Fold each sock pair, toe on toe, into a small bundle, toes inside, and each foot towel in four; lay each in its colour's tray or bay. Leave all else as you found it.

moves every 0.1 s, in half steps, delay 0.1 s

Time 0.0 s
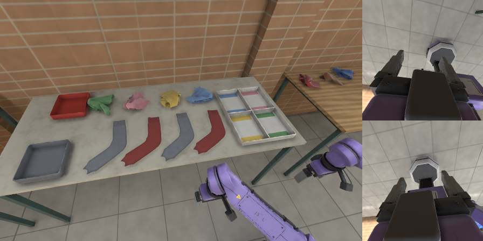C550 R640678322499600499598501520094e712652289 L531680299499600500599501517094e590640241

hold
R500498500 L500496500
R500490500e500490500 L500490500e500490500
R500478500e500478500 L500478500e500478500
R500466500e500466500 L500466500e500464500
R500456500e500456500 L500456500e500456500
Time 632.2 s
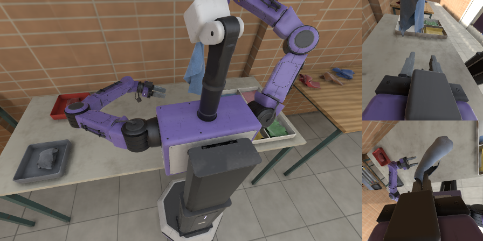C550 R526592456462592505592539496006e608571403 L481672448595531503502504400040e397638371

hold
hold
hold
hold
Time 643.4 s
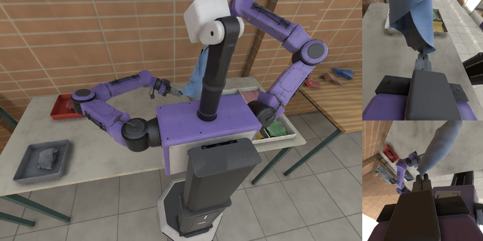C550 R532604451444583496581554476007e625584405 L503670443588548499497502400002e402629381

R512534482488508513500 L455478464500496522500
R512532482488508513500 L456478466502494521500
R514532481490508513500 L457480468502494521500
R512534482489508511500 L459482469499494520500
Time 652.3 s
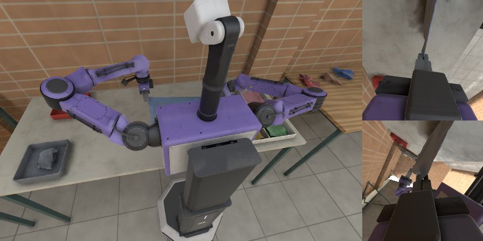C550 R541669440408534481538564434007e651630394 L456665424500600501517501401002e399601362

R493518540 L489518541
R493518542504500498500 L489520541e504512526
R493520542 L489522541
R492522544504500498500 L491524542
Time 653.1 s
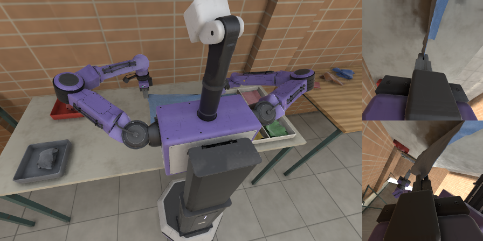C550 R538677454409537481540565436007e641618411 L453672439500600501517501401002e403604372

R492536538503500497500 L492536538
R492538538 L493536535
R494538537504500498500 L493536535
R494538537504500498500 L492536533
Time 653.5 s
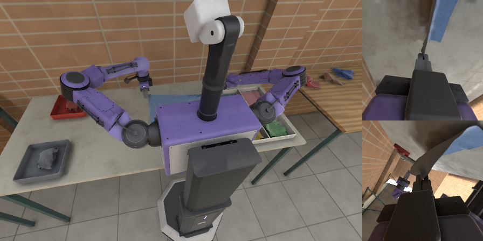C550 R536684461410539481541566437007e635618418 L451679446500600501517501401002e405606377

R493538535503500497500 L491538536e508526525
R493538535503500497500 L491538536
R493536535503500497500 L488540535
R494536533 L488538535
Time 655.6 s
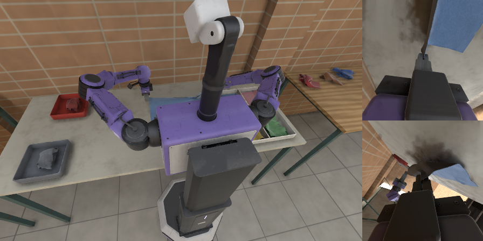C550 R533703477413546482547569446007e619627431 L448699461499600506517506402002e410616389

R512504471514492497500 L511508469514500503500
R511504469514494497500 L511508469514500503500
R510504468514494497500 L509508470514500503500
R510504468516492498500 L509510468513500501500
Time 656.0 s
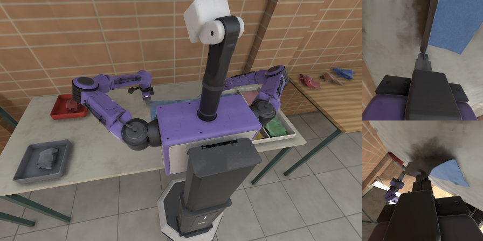C550 R535704471415549482551573455007e624625428 L450701455497599516516516403002e405616383

R510504468514490498500 L507512469513500501500
R509506468514490497500 L507512469514500503500
R509510468514492497500 L506514472514500503500
R509512468514492497500 L508516471514500503500
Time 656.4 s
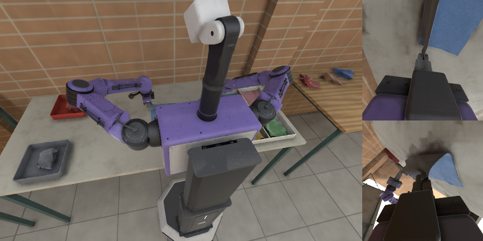C550 R537705466416551482554576464007e627624426 L451702451496597523516523404002e403616379

R509512470514492497500 L509516470514500503500
R509512470514490497500 L509518468512500504500e486516482
R510514472514490497500e516504487 L509518470512500504500
R508514473514490497500 L508520471512500504500
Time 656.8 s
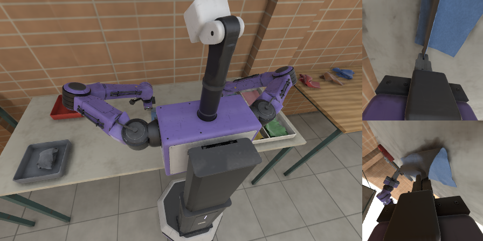C550 R538707461418555483557577473007e629623424 L453705445494595531516532406002e400617376

R508516471514492497500 L508520473514500503500
R509518468514492497500 L509522470514500503500
R509518470513490499500 L509524468514500503500
R509518470513490499500 L507522469514500503500
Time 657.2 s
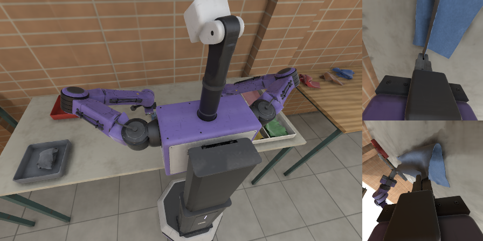C550 R540710455420557483560578483007e632624422 L454709441492592538515539409002e399620373

R509516470513490499500 L506522472512500502500
R508514473512490497500 L505520474512500502500
R506512474512490497500 L503520475512500504500
R505512476512492497500 L505522474512500504500
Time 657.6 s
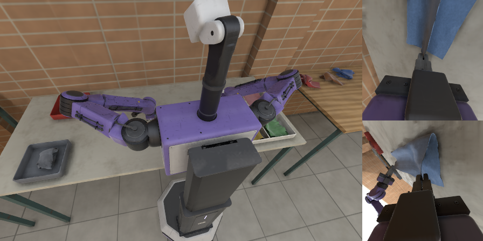C550 R541713450422560483561579494007e634624420 L455713435491588546514547413002e397624371

R505512476513492499500 L503520477510500503500
R505514476511492500500 L505518476509500501500
R505514476511492500500 L505516476509500501500
R506514478510492498500 L506514478510500503500
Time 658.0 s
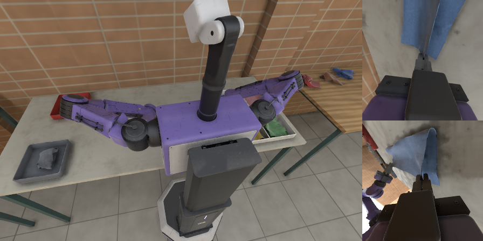C550 R542715446423561483562579502007e636625418 L456716431490585551514552416002e396628370

R506510482510492498500 L503512481510500503500
R504508488510492498500 L503510486508500503500
R503506490510492498500 L502506488507500501500
hold
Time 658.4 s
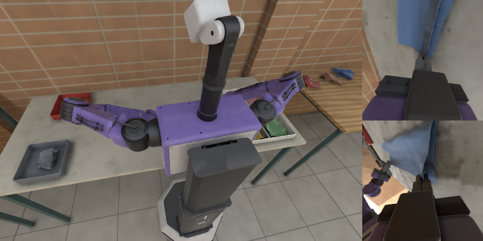C550 R543717443424563483562578509007e636625418 L457718428489583555513556418002e396630370

hold
hold
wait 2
R500500496 L498502501
R501500491501500502503 L499502503502500499514
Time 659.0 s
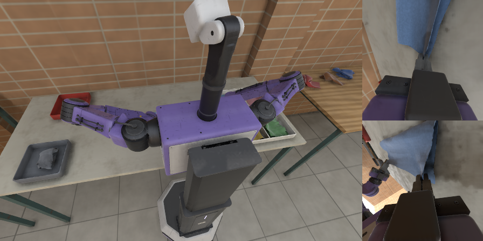C550 R543717442425564483562577513007e636625418 L457719427489582557513558419002e396630369

R503500490 L501502502502500499508
R502498495500500500509 L501498502500500500515
L501496502
R500496500 L499496503
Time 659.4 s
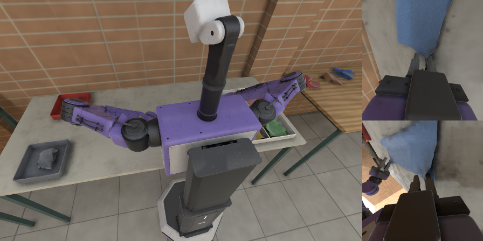C550 R543717441424563484562577513018e637625417 L457719427489581557513558420020e396630369

R504494500 L491496499
R512492502 L484496498
R521488504 L475496493
R528486506 L470498491500500500505
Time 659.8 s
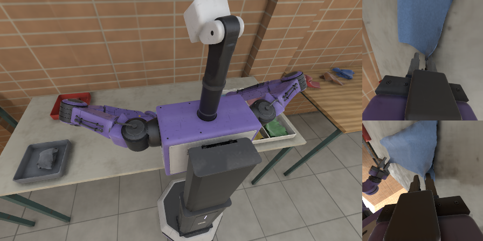C550 R544716441425563483562577513018e638625416 L455718427489581557513558420020e395630368

R531482507 L468496490
R530478505500500500504 L465492493
R531474507 L465488493
R529468508 L465486493
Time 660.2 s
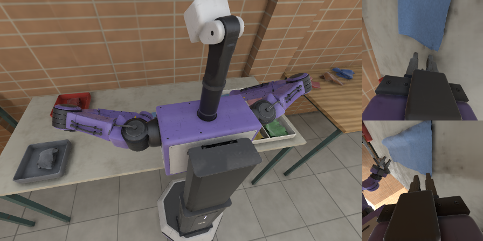C550 R550712443424563484562577513022e642623410 L449717426489581557513558420025e392629358

R527468508 L464482491
R520468507e519504468 L466480490500498500505
R510472504501500493500e509492481 L468474490497496499500
R500474504502500484504e500474496 L470472491492494497500
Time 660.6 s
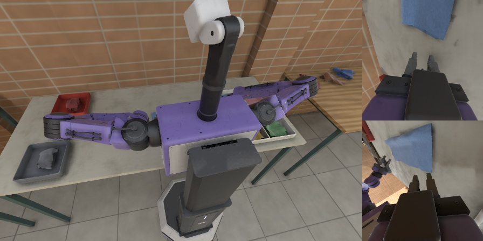C550 R554707444424564484562577513022e645623406 L443714424489582557513558420030e391629349

R489474505502500480500e485454515 L468464491490494496500
R482474508502502478503 L467458492489494494503
R475472508503502477500 L467452492489492494500
R473470509503502477500 L468448491489492494503
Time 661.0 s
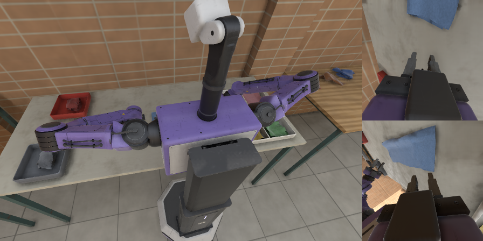C550 R552702445434574486572568514029e641614408 L437706423489586551519552417033e390631335

R470472510503502477500 L473446492489492494500
R468474511503502477505 L475446491489492494500
R466476512503502477500 L477446492489492494500
R465476510503502477503 L478448494489494494505
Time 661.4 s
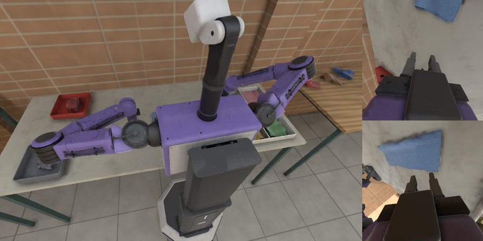C550 R547698446443581488580558514034e634604413 L433698421490589545524546415036e391634329

R466478507502502478500 L481450495489494494500
R470480506502502478503 L481454495489494494503
R475482508504502479500 L483460496489492494500
R482484508504502479500 L484468498490492496500
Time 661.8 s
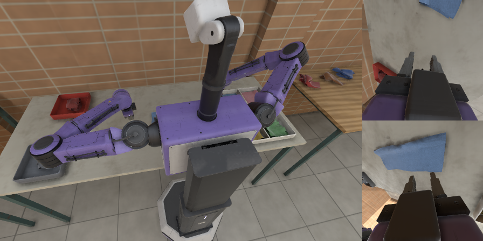C550 R541694448455589489588546514040e621592418 L429689420492592539529539413044e392635326

R489490505 L490480497492494497500
hold
hold
hold
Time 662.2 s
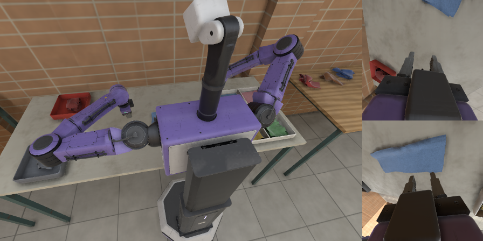C550 R539692449462592491591539514040e612586418 L428686420493593535532535412044e392634327

hold
R487504499501500493500
R471510499502500488500
R456518499502500484500
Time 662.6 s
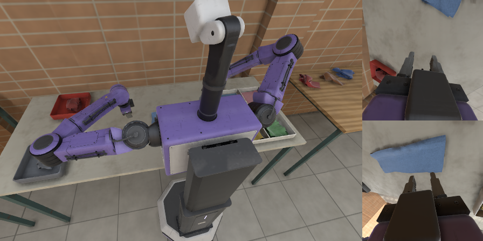C550 R538693449464593492592537514040e611585419 L428686420493593535532535412044e392634327

R449522497503500486500
R444524499505500485500
R439524499505500485500e403498516
R434524497503500486500
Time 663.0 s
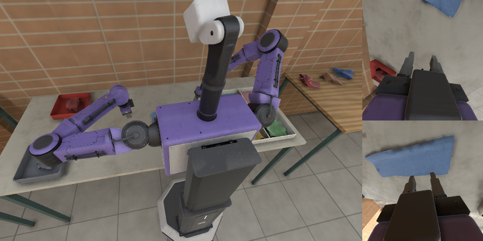C550 R529696448473596493595528514040e595582422 L428686420493593535532535412044e391634327

R433524495503500486500
R436524496503500486500
R438526497505500485500
R443528498505500485500
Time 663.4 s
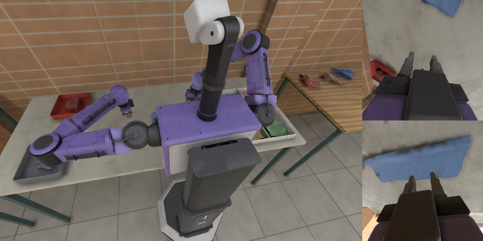C550 R518701448482598495597519515040e578583424 L428686420493593535532535412044e391634327

R444530499503500486500
R450530499503500486500
R456530499503500486500
R468528496505500485500
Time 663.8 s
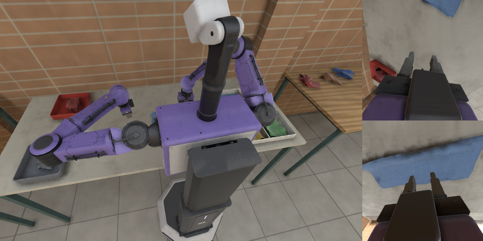C550 R507707448492600497599508515040e559588423 L428686420493593535532535412044e391634327

R475526497505502485500
R483526496
R488528496
R493532499
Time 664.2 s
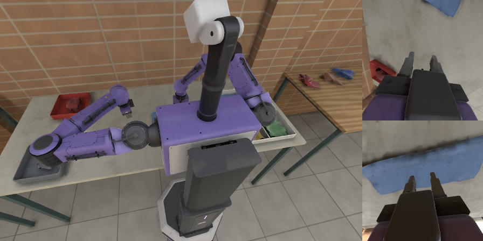C550 R503711447499600499599501514040e550592421 L428686420493593535532535412044e391634327

R494534500
R494532500
R494530500
R498528501e496524512
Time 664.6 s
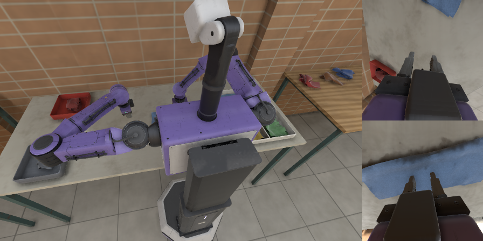C550 R502717447499600499599501514040e548595422 L428686420493593535532535412044e392634327

R498524501e504522516
R501518502e506518515
R500512500e505514511
R500508500 L500500500
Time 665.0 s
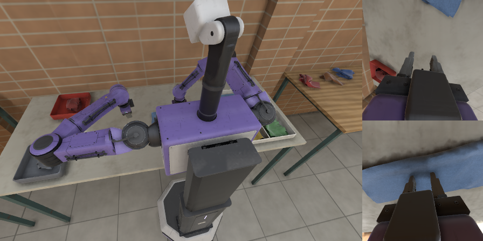C550 R502721447499600499599501514040e548600425 L428686420493593535532535412044e392634327

R500506500
hold
hold
R500502500500500500493
hold
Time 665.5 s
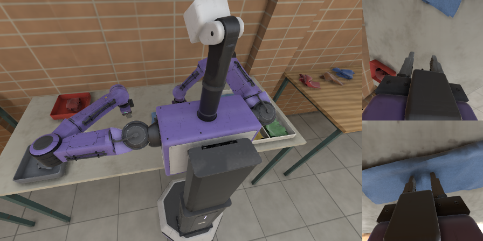C550 R502721447499600499599501514040e548600425 L428686420493593535532535412044e392634327

hold
hold
R502502499500500500494
hold
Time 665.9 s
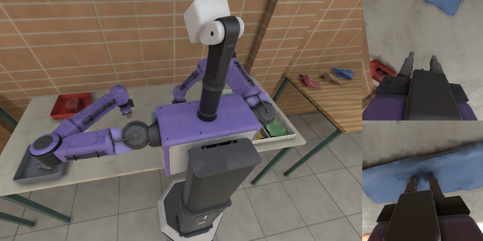C550 R502721447499600499599501514027e548600425 L428686420493593535532535412044e392634327

R502502499500500500494
hold
R500502500499500498494
hold
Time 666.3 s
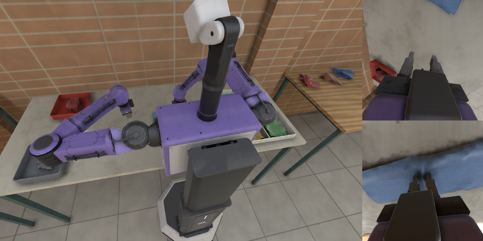C550 R502721447499600499599501514022e548600425 L428686420493593535532535412044e392634327

hold
hold
R500502500500500500494
hold
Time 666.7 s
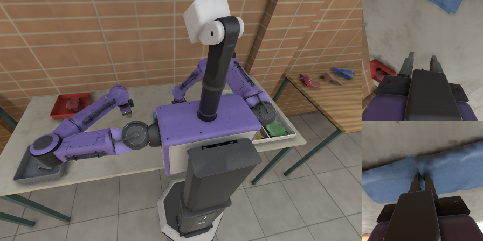C550 R502721447499600499599501514016e548600425 L428686420493593535532535412044e392634327

R502502499500500500497
hold
R502502499500498500495
hold
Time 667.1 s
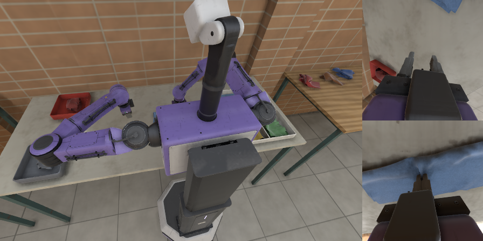C550 R502721447499600499599501514004e548600425 L428686420493593535532535412044e392634327

R500502500
hold
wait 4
R500496500
R499488498
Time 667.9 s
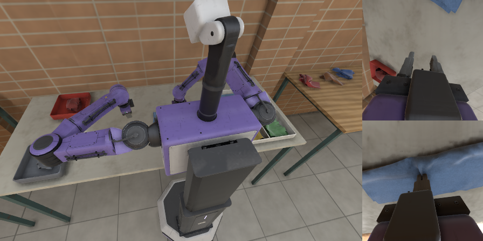C550 R502721447499600499599501515002e548600425 L428686420493593535532535412044e392634327

R499480498
R499474498
R500472500
R500472500
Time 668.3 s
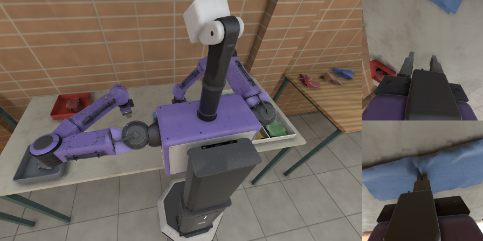C550 R502718447499600499599501515002e549598425 L428686420493593535532535412044e392634327

R500478500
R502484499
R501492497
hold
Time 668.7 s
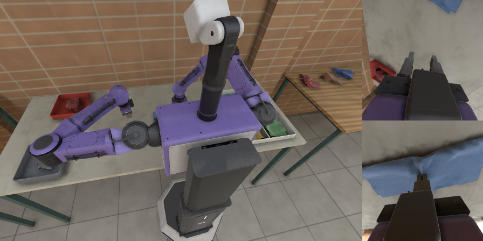C550 R502714447499600499599501515002e550595424 L428686420493593535532535412044e392634327

hold
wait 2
R500492500
R502482499
R502472499
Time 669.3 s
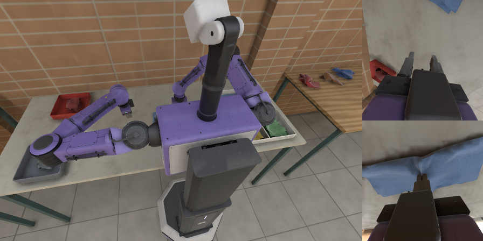C550 R502713447499600499599501515002e550595423 L428686420493593535532535412044e392634327

R502468499
R500464500
R499462503
R498464501
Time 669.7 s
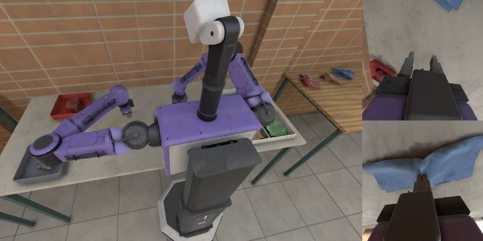C550 R502708447499600499599501515002e552591422 L428686420493593535532535412044e392634327

R500468500
R502476499
R500484500
R500492500
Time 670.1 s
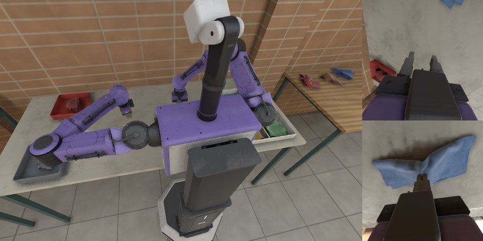C550 R502702447499600499599501515002e554588421 L428686420493593535532535412044e392634327

R500496500
hold
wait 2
R500506500
R498512501
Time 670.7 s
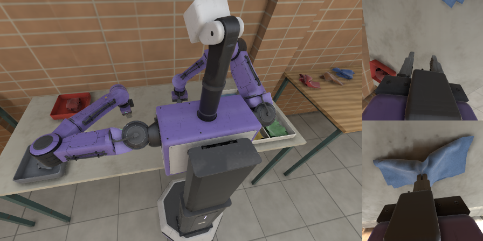C550 R502702447499600499599501515002e555587420 L428686420493593535532535412044e392634327

R498520501
R500522500e497516510
R502524499e498516512
R502524499e496516510
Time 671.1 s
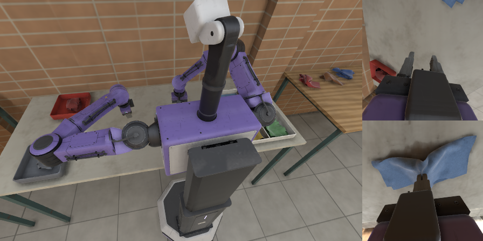C550 R502705447499600499599501515002e554590422 L428686420493593535532535412044e392634327

R502526499e492514506
R499526498
R499524498
R502522499
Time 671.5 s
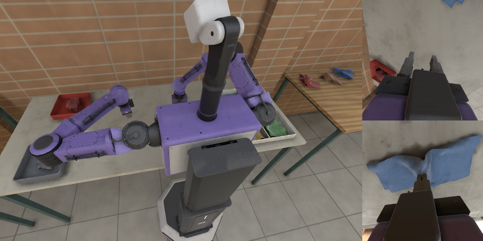C550 R502710447499600499599501515002e552593423 L428686420493593535532535412044e392634327

R503520501
R503518501
R500514500
hold
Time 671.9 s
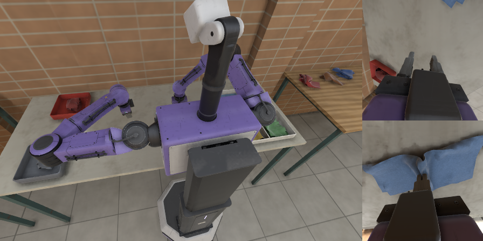C550 R502713447499600499599501515002e551595424 L428686420493593535532535412044e392634327

hold
R500500500
hold
hold
R503502501500500500515
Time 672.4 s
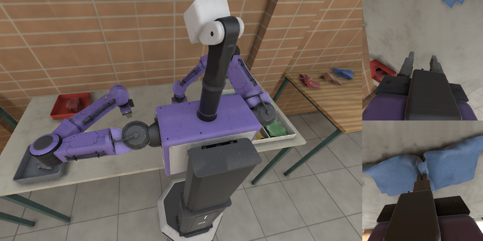C550 R502714447499600499599501515002e551595424 L428686420493593535532535412044e392634327

R503502503500500500529
R505502502
R507502501500502500515
R507502501
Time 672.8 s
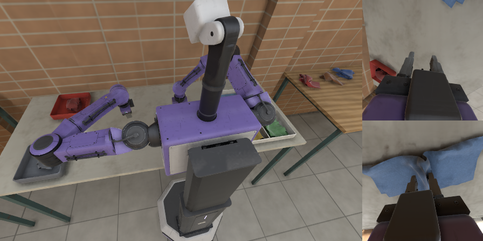C550 R503714447499600499599501515045e551595424 L428686420493593535532535412044e392634327

R507502501
R504504500
R502508499
R502512499
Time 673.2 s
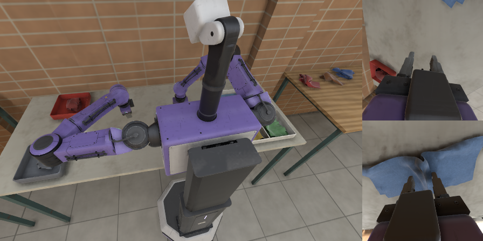C550 R504715447499600499599501514046e551595424 L428686420493593535532535412044e392634327

R502514499500500500504
R502518499
R499518498500500500497
R500518500
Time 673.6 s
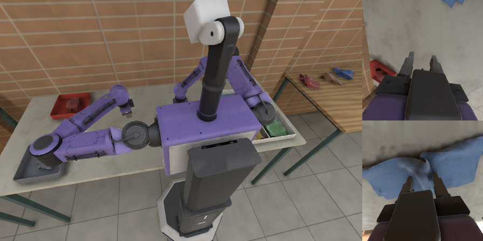C550 R504717447499600499599501514049e550596424 L428686420493593535532535412044e392634327

R500516500
R501514502
R502512499
R502508499
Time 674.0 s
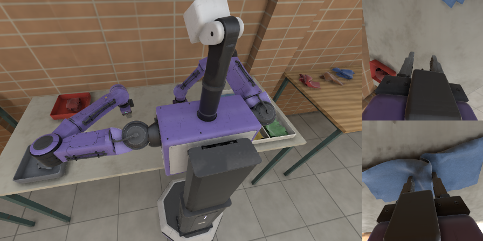C550 R504720447499600499599501514047e549599425 L428686420493593535532535412044e392634327

R502504499500500500504
R500502500
R499502503500500500496
hold
